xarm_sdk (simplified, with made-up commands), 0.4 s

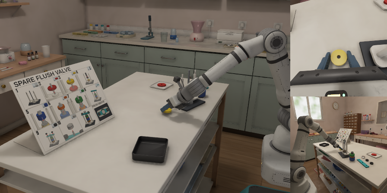R 646 135 26, 68 -29 -67, -39 -92 0, 49. Base. Camera 261 1426 597, 34 -87 -35, -93 -36 0
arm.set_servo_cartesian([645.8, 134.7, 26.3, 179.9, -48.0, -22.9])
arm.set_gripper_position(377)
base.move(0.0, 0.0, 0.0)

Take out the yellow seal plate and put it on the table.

arm.set_servo_cartesian([645.5, 133.6, 21.7, 179.9, -48.0, -22.9])
arm.set_gripper_position(303)
